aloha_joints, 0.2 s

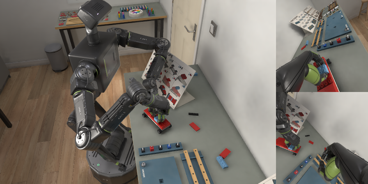R joints 53 59 -22 114 84 -93 2, 441 -270 325, 0 0 -100, 77 64 0, 0, tips 17 37 106, 18 57 108, 6 43 74, -10 40 66, -22 39 60. L joints 79 13 -108 107 35 -56 76, 397 -93 76, -1 -5 -100, -77 63 -2, 25, tips 14 -27 124, 24 -67 125, 6 -67 125, -10 -43 56, -22 -42 51. Torso joints 465. Base. Camera 567 -907 1061, -24 70 -68, 96 28 -5
[1.372, 0.234, -1.887, 1.860, 0.613, -0.972, 1.322, 0.26, 0.014, -0.027, 0.124, 0.024, -0.067, 0.125, 0.006, -0.067, 0.125, -0.010, -0.043, 0.056, -0.022, -0.042, 0.051, 0.928, 1.024, -0.375, 1.983, 1.473, -1.615, 0.029, 0.00, 0.017, 0.037, 0.106, 0.018, 0.057, 0.108, 0.006, 0.043, 0.074, -0.010, 0.040, 0.066, -0.022, 0.039, 0.060, 0.465, 0.000, 0.000, 0.000]

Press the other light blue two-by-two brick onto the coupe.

[1.362, 0.212, -1.903, 1.842, 0.611, -0.992, 1.316, 0.10, 0.020, -0.070, 0.103, 0.021, -0.045, 0.117, 0.005, -0.046, 0.115, -0.010, -0.043, 0.056, -0.022, -0.042, 0.051, 0.930, 1.024, -0.375, 1.981, 1.473, -1.616, 0.029, 0.00, 0.018, 0.036, 0.107, 0.018, 0.057, 0.108, 0.006, 0.043, 0.075, -0.010, 0.040, 0.066, -0.021, 0.039, 0.059, 0.465, 0.000, 0.000, 0.000]
